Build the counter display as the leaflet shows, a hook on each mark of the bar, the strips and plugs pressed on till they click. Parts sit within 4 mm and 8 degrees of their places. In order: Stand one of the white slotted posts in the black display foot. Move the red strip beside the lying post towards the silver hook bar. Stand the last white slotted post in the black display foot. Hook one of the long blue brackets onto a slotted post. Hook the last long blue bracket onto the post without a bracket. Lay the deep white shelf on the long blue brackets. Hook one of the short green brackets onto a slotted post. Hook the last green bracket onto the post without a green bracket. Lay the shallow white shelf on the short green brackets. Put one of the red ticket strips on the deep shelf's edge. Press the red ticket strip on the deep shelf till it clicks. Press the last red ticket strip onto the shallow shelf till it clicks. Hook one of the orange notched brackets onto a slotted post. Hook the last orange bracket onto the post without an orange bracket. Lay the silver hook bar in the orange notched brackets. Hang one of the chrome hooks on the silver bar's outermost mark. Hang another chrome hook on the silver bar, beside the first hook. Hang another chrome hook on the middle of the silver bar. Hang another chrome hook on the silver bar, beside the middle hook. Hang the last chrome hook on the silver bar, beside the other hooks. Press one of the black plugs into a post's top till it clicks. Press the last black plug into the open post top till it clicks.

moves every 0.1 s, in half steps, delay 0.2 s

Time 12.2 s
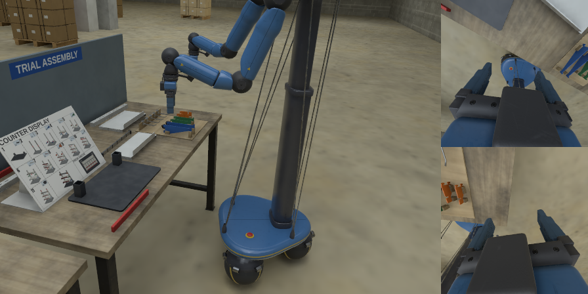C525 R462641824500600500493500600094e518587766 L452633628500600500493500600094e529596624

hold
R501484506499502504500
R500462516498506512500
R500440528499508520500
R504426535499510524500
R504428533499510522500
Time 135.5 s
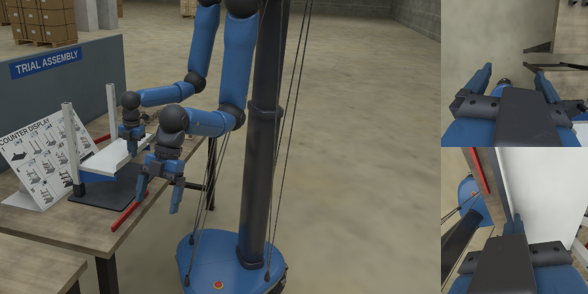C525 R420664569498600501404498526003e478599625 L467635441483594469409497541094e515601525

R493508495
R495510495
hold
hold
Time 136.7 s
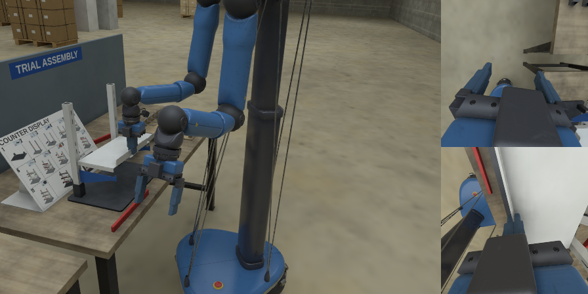C525 R421659568497600500404498527003e479600625 L466635440483594470409497541094e515601525

R511486511496500503500
hold
hold
hold
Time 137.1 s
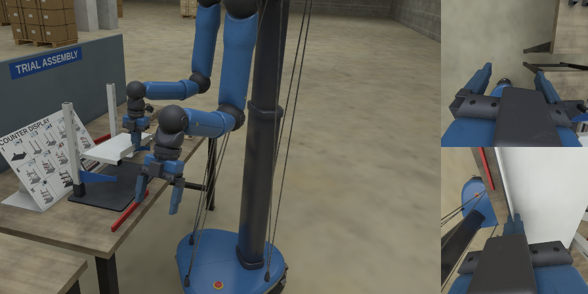C525 R423655571496600496404497526003e483601629 L466635441483594470409497541094e515601525

R493506495502500500500
R485516492506500499500
R482518496
R482514498
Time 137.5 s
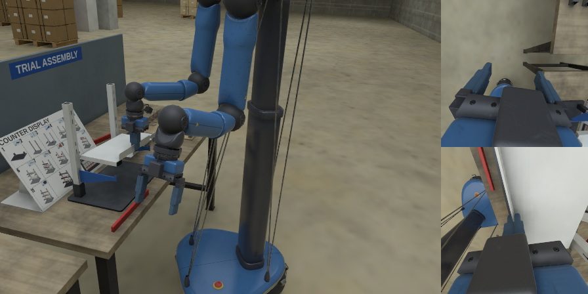C525 R422657570498600498404498526003e481600627 L467635441483594470409497541094e515601525

R488514500502500502500
R494512501
R494510499
R495506495
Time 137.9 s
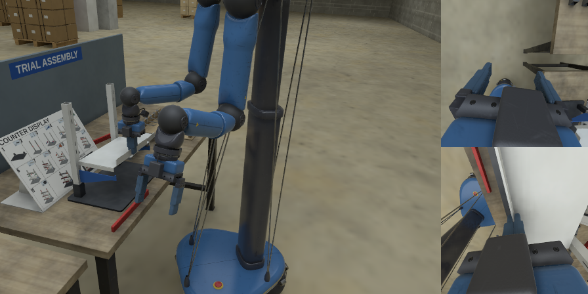C525 R420661569499600499403499526003e479600626 L467635441483594470409497541094e515601525

R493504489
R490502483500500502500
R490500481
R489498478498500502500
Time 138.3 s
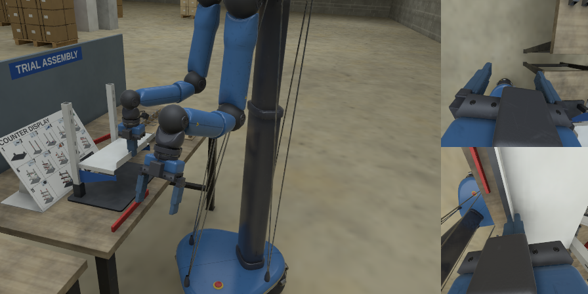C525 R420663569498600501404498526003e478600625 L467635441483594470409497541094e515601525

R490498483502500502500
R493502495506500503500
R494500499504500502500
R494500499504500502500
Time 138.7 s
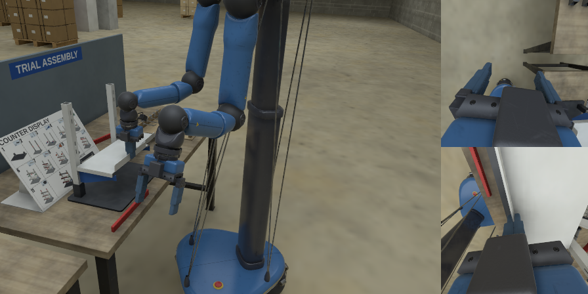C525 R419664566500600502403499526003e476599622 L466635441483594470409497541094e515601525

R496504501
R498506504504500502500
R498508504
R498506504
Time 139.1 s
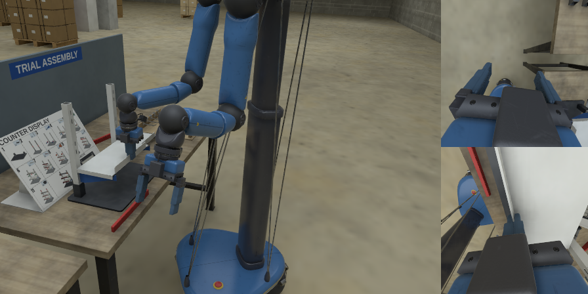C525 R419665567500600504403499526003e475598621 L467635441483594470409497541094e515601525

R498502504
R498502504
hold
hold
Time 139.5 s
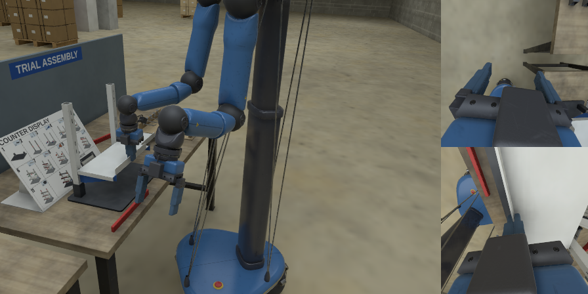C525 R419667567500600505403499526003e475598621 L467635441483594470409497541094e515601525

hold
R498498500
hold
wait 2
R500496500
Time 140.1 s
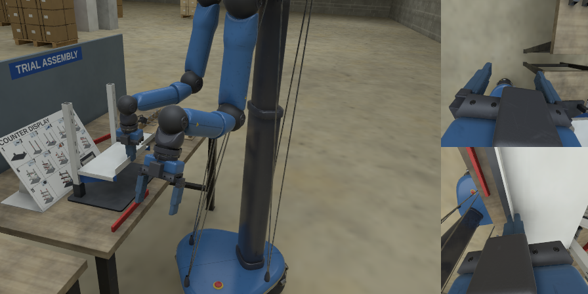C525 R419667567500600505403499526003e475598621 L466635441483594470409497541094e515601525

hold
hold
hold
R500500500500500500519
hold
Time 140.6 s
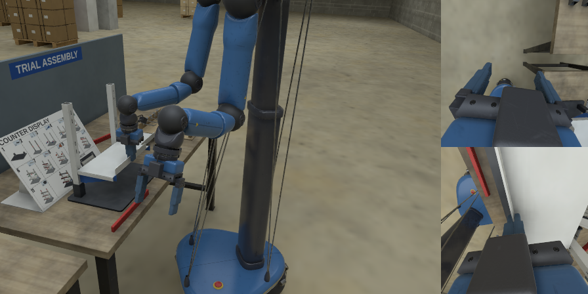C525 R419667567500600505403499526003e475599621 L466635441483594470409497541094e515601525

hold
hold
hold
hold
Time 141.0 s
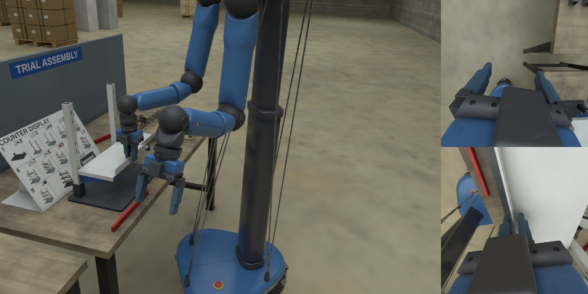C525 R419667567500600505403499526022e475598621 L467635441483594470409497541094e515601525

R502496502
R500478502
R501460506500502500500
R507450523498508500500
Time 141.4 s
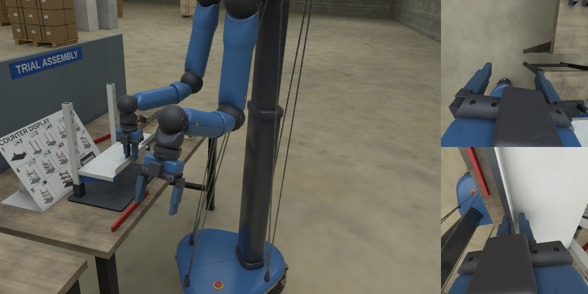C525 R419666567500600505403499526022e475598621 L466635441483594470409497541094e515601525

R513452544496514499500
R503470575494522499500
R491488600494528499500
R486496609494528499500
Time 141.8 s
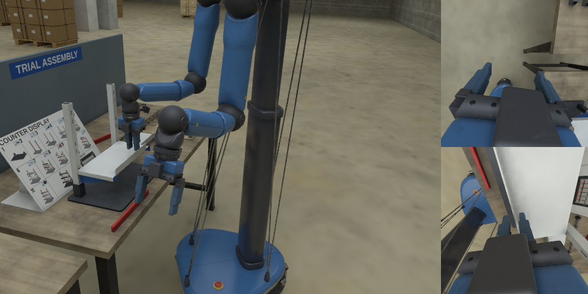C525 R420656573500600502406499533022e479600625 L466635441483594470409497541094e515601525

R486496609494526501500
R486496609496526501500
R486498609496528501500
R486498607496528503500
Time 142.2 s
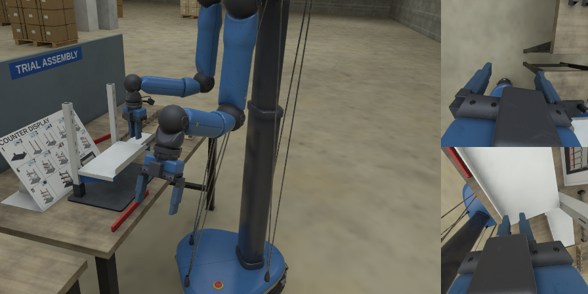C525 R417654597500600497415502552022e488601635 L466635441483594470409497541094e515601525

R486500607496526503500
R488500609496526503500
R490500612495526505500
R494502610497526506500
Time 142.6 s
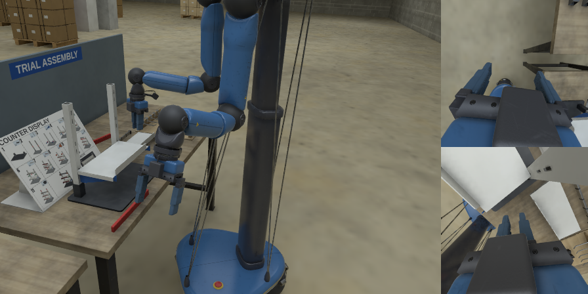C525 R414654621497600492427503568022e495601638 L467635441483594470409497541094e515601525

R496504608497528506500
R498506609497528506500
R504508609497528506500
R506508612499528506500
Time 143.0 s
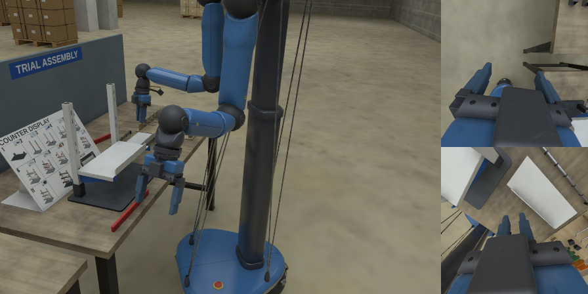C525 R413654645491599489442504582022e497601636 L466635441483594470409497541094e515601525

R510510612499528506500
R518514611499530506500
R524518610499530508500
R529518606499530508500
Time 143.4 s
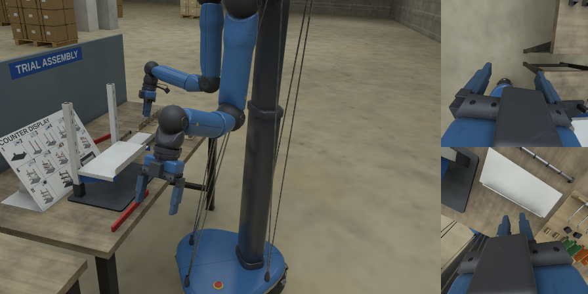C525 R416657672484598489463504593022e494601635 L466635441483594470409497541094e515601525

R535520603501532506500
R543522602501532506500
R550522601503532506500
R556526598503534506500
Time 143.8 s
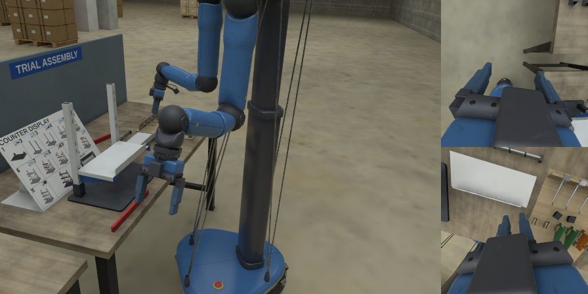C525 R422660692477597493483503598022e491601637 L466635441483594470409497541094e515601525

R561528592503534506500
R568528583503534506500
R571528574505532505500
R561524558506526503500
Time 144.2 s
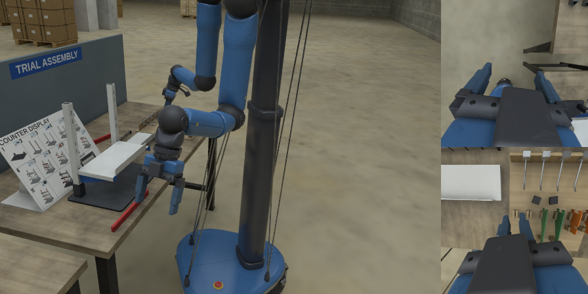C525 R434666712470595500507502600022e489601641 L466635441483594470409497541094e515601525

R545516540504518502500
R524508521502510500500
R507504507
hold
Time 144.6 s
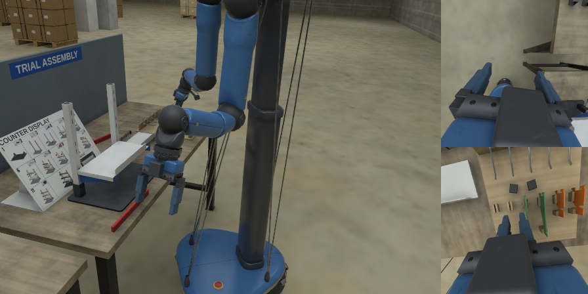C525 R446670723468594507524501597022e489601643 L467635441483594470409497541094e515601525

R500500500500500500500
R500504502500500500505
R500520518
R500538532500502500500
R501546536500502500497
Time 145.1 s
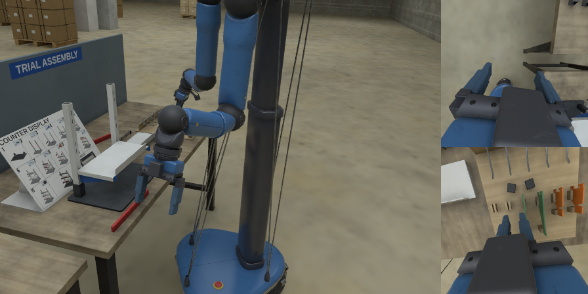C525 R446671724469595508525500597023e488601645 L466635441483594470409497541094e515601525

R502546529
R500540516
R497534506
R496530499
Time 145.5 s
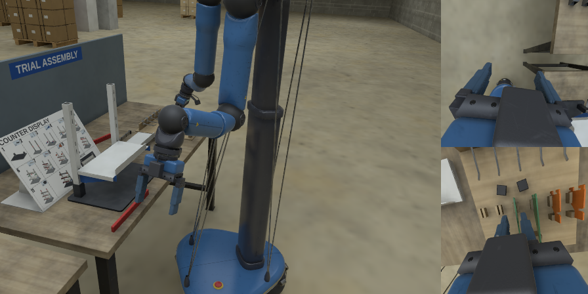C525 R447680730468595508525500597026e487600652 L466635441483594470409497541094e515601525

R498524500
R498512502
R500504500
hold
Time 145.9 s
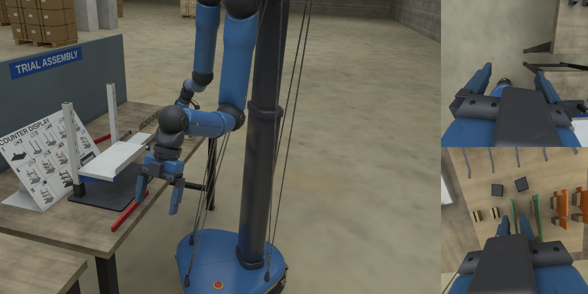C525 R446687731469595508525500597024e485599656 L466635441483594470409497541094e515601525

hold
hold
R500498500500500500476
hold
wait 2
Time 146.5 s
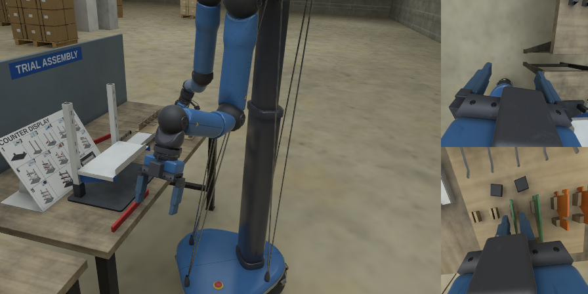C525 R446688731469595508525500597024e485599656 L466635441483594470409497541094e515601525

hold
R500500500
hold
hold
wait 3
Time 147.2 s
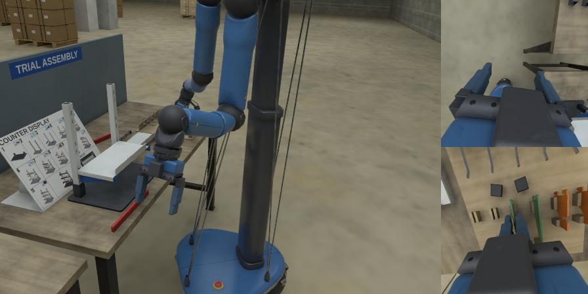C525 R446688731469595508525500597005e485599656 L466635441483594470409497541094e515601525

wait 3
R500500502
hold
hold
R500478502
R500452500
R495428495
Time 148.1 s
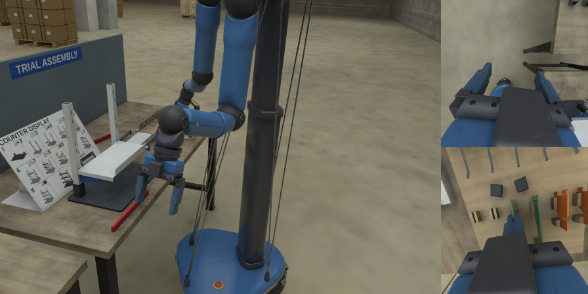C525 R446688731469595508525500597002e485599656 L466635441483594470409497541094e515601525

R486416482500500498500
R470434452495498495500
R455462424491496493500
R451478411491496491500
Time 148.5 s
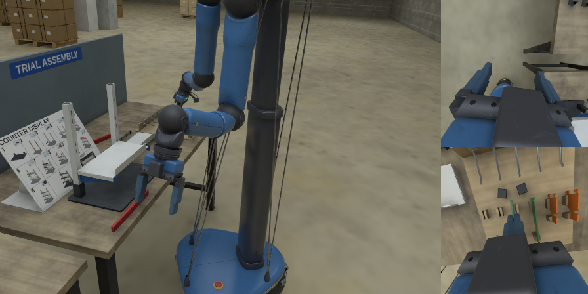C525 R444674730469595508526500597002e487600650 L466635441483594470409497541094e515601525

R453482407493498491500
R458480406493498491500
R462478404493498491500
R466476401495498491500
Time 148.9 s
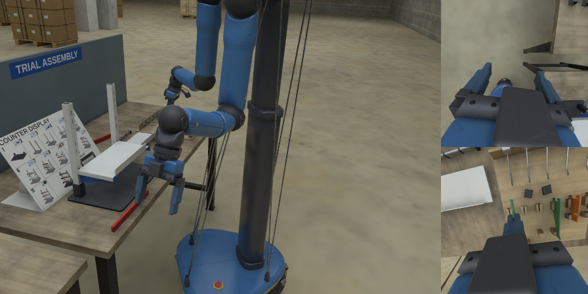C525 R435667712476597503524503597002e489601641 L466635441483594470409497541094e515601525

R469476397495498491500
R471478395497498494500
R475480396497498494500
R481480399497498494500
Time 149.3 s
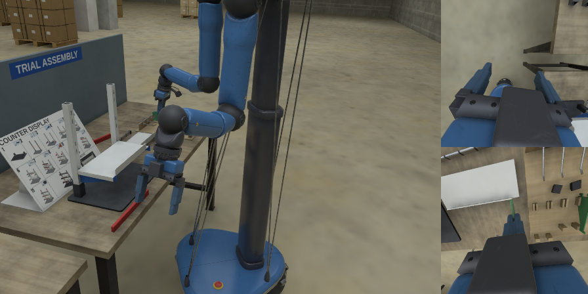C525 R427662690483599499523505597002e494601634 L466635441483594470409497541094e515601525

R483478399497498494500
R485476399499498494500
R489478396
R491480396501500496500
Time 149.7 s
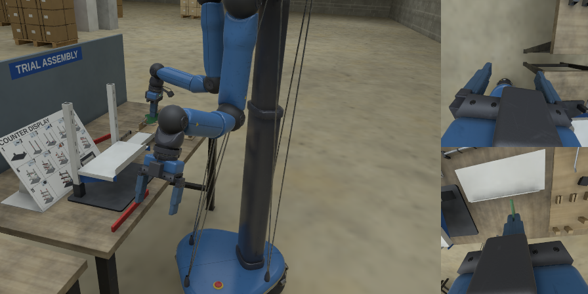C525 R422657668488599499522504597002e501601632 L466635441483594470409497541094e515601525

R491480396
R493480394502500498500
R493482394
R493482394502500500500
